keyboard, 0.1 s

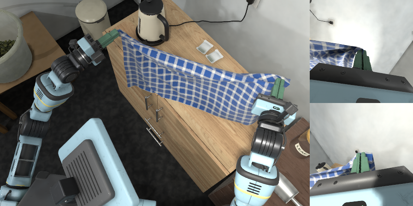R 367 761 395, 37 9 93, 93 0 -37, 2. L -151 776 600, 79 -14 60, -11 -99 -8, 2. Camera 1767, -2 92 40, 100 2 0

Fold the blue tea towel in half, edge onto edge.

R> x2 L> x1
